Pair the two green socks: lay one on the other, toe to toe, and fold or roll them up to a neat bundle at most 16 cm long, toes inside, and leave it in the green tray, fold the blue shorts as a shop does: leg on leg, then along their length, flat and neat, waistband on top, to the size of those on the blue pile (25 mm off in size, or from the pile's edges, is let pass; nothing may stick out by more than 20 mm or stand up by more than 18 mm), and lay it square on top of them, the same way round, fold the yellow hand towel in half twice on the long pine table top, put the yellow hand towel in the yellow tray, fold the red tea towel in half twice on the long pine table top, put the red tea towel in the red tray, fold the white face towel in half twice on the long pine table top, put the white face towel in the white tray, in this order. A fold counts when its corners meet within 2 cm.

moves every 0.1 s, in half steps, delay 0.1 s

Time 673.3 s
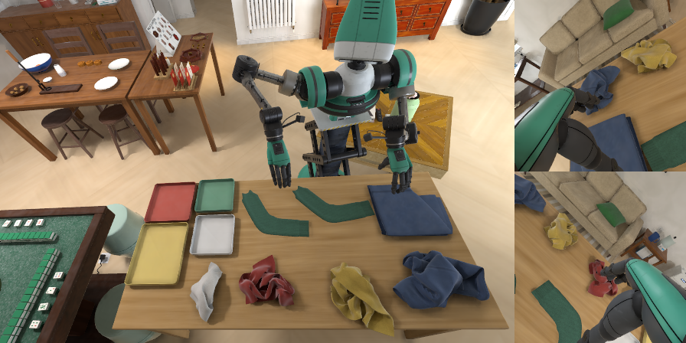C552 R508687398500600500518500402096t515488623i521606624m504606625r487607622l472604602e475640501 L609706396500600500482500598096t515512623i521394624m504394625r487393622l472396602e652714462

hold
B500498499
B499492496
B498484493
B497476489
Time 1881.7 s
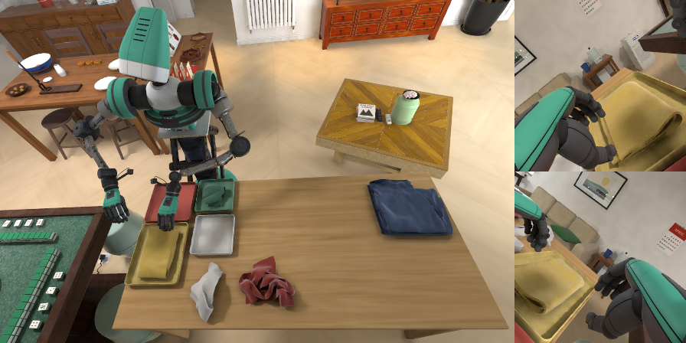C552 R325740388521586453528449419034t515522624i521572625m504572625r488572622l472574609e257702497 L373752381489592463514539591044t515483625i521424625m504424625r487423621l472422609e458715461

R486496503 L494530496506492493500
R492498501 L497532499506498498500
L499534498504500499500
L500534500504500499500
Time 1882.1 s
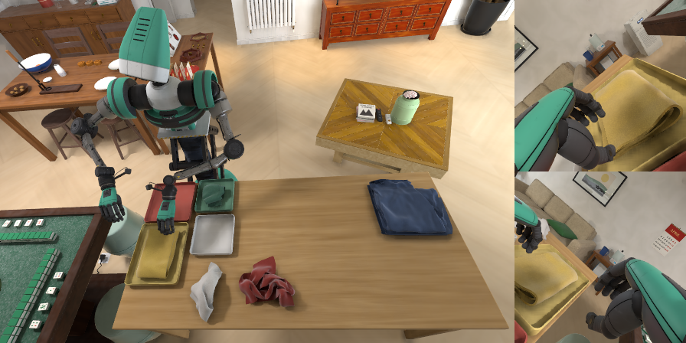C552 R321740389517586453528450418034t515522624i521572625m504572625r488572622l472574609e255699499 L371758380497594467510533594044t515483625i521424625m504424625r487423621l472422609e452717459

L500532500
L500528500503500501500
L500520500e497500499
L501510497
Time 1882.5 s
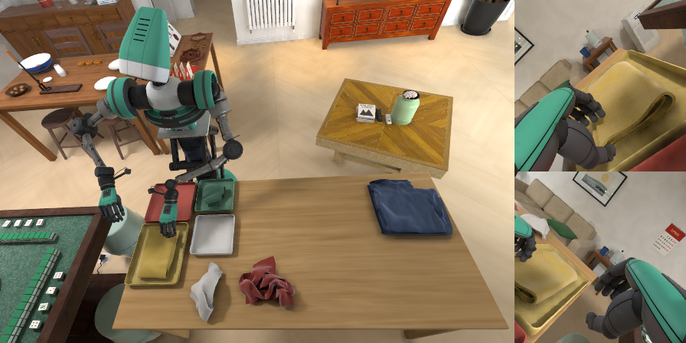C552 R321740389517586453528450418034t515522624i521572625m504572625r488572622l472574609e255699499 L371765380497595469510531595044t515483625i521424625m504424625r487423621l472422609e450719460

L502504493496500500500
L501502491
L500500494494500502500
L500498496494500502500
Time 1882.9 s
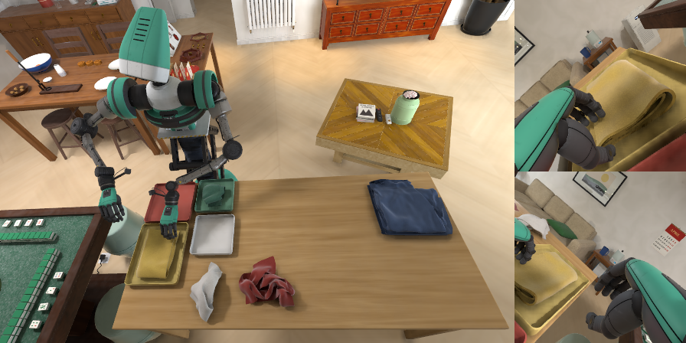C552 R321740389517586453528450418034t515522624i521572625m504572625r488572622l472574609e255699499 L371767379497595468510532594044t515483625i521424625m504424625r487423621l472422609e450719460

L500496500494500500500
L500492500494500500500
L501490502492500501500
L501490502492500501500
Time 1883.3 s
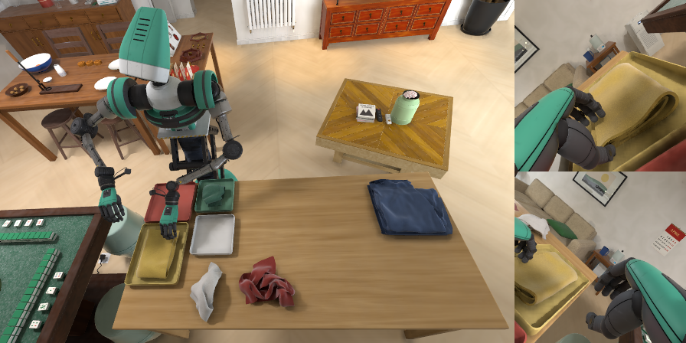C552 R321740389517586453528450418034t515522624i521572625m504572625r488572622l472574609e255699499 L371766378496593464509537593044t515483625i521424625m504424625r487423621l472422609e450719461

L500492500494500500500
L501492497494500500500
L501492497492500501500
L499492498492500501500
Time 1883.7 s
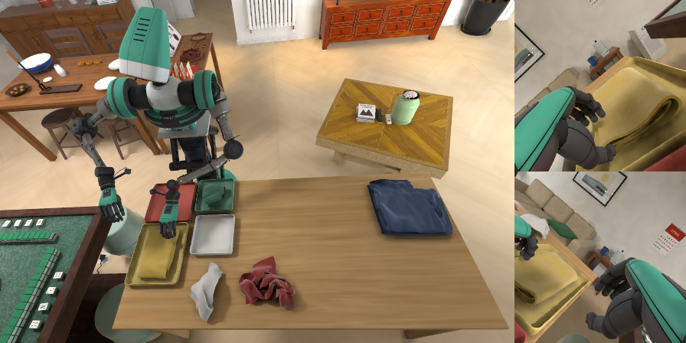C552 R321740389517586453528450418034t515522624i521572625m504572625r488572622l472574609e255699499 L371764378496591459509542590044t515483625i521424625m504424625r487423621l472422609e451720461

L499494498494500500500
L500494500496500500500
L500496500
L500498500498500501500
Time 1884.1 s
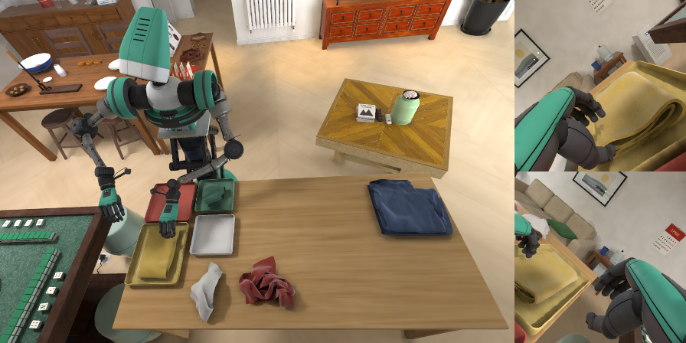C552 R321740389517586453528450418034t515522624i521572625m504572625r488572622l472574609e255699499 L372763378496589454509546588044t515483625i521424625m504424625r487423621l472422609e451720462

hold
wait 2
L500498500t500498500i500501500m500501500r500504500l500504500
L501498497t501492499i500503500r500506500l500505500
L500498496502500499500t500496500i500502500m500502500r500501500l500501500
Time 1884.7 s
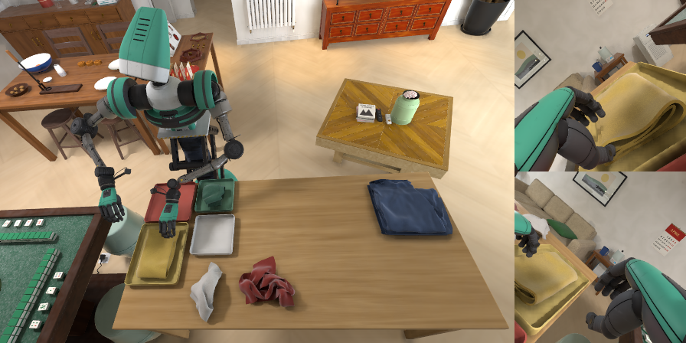C552 R321740389517586453528450418034t515522624i521572625m504572625r488572622l472574609e255699499 L371763377495588454509547588044t515483625i521424625m504424625r487424621l472422609e451720462

L500500494506500500500t500495500i500502500m500501500r500503500l500503500
L499500492508500499500t501489498i500506499m500504500r500503500l500503500
L500498489513500500500t500499500i500501500m499500500r500501500l500501500
L501500487515500499500t500503500m500502500r500498500l500498500
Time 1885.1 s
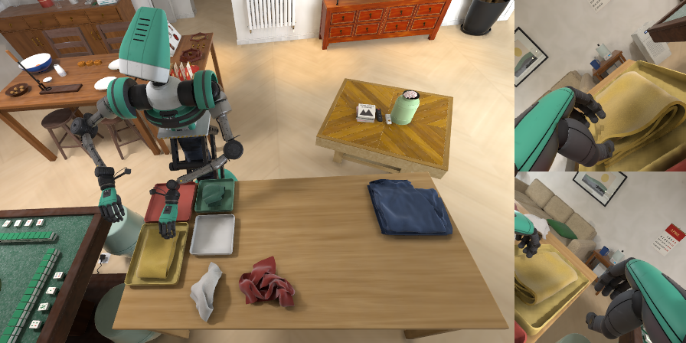C552 R321740389517586453528450418034t515522624i521572625m504572625r488572622l472574609e255699499 L371763376496590457509543590034t515475624i521427625m504426625r487429621l472427609e450719461

L501502487516500498500
L498502490516500498500
L499502492515500499500e491484482
L500504494515500499500
